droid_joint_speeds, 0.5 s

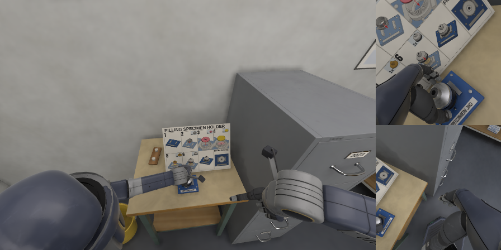R joints 29 95 -91 121 74 -86 156, 376 -30 321, 0 55 -83, 55 -70 -47, 96, tips 15 -12 123, 21 106 124, 4 106 125, -13 107 122, -28 104 102. L joints 68 44 -111 86 8 -54 69, 487 255 40, -1 -2 -100, -95 -31 2, 66, tips 15 -5 124, 24 -87 126, 6 -87 126, -10 -40 62, -22 -40 56. Torso joints 737. Base. Camera 108 43 790, 69 38 -62, 48 -88 0

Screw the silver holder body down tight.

[0.00, 0.01, 0.01, 0.00, 0.01, -0.01, 0.00, 0.00, 0.000, 0.000, 0.000, 0.000, 0.000, 0.000, 0.000, 0.000, 0.000, 0.000, 0.000, 0.000, 0.000, 0.000, 0.000, -1.04, -0.30, 1.09, -0.50, -0.23, -1.26, 1.35, 0.32, -0.001, -0.002, 0.000, 0.000, 0.000, 0.000, 0.000, 0.000, 0.000, 0.000, 0.000, 0.004, -0.001, 0.000, 0.006, -0.002, 0.000, 0.000, 0.000]
